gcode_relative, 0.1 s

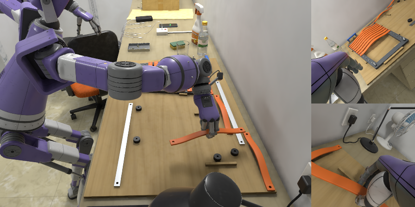R 502 -528 881, -1 -5 -100, -27 -96 5, 19, tips 15 29 124, 24 62 126, 6 63 126, -10 37 62. L 303 357 986, 0 0 -100, -82 57 0, 96, tips 15 12 123, 21 -106 124, 4 -106 125, -13 -107 122. Base. Camera 77 -1004 1479, 33 72 -61, 90 -44 -3

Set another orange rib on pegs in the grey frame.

T1 G91 G1 X7.7 Y22.2 Z0.4 A-0.8 B-0.2 C2.6 S4.4
